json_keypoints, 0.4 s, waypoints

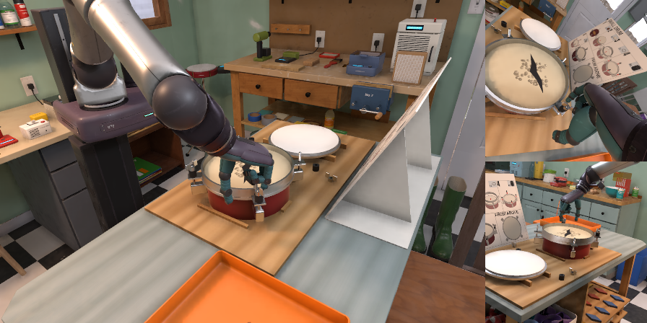R 655 23 114, 0 0 -100, 21 98 0, 44, tips 15 6 124, 15 87 125, 6 43 74, -9 40 64, -21 38 58. Base. Camera 1024 -319 469, -64 58 -50, 69 72 -5
{"arm": {"points": [654.6, 23.1, 234.0, 648.1, -8.5, 114.0, 661.3, 54.6, 114.0], "thumb": [15.3, 5.6, 124.2], "index": [15.1, 86.8, 125.2], "middle": [6.5, 43.4, 73.8], "ring": [-9.4, 39.9, 64.3], "little": [-21.3, 38.3, 57.7]}, "base": [0.0, 0.0, 0.000]}

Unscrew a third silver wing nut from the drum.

{"arm": {"points": [652.6, 19.0, 234.9, 640.4, -16.3, 114.9, 664.8, 54.5, 114.9], "thumb": [15.3, -1.4, 124.3], "index": [15.3, 94.4, 125.0], "middle": [6.5, 43.5, 73.2], "ring": [-9.4, 40.0, 65.4], "little": [-21.3, 39.2, 59.4]}, "base": [0.0, 0.1, 0.000]}
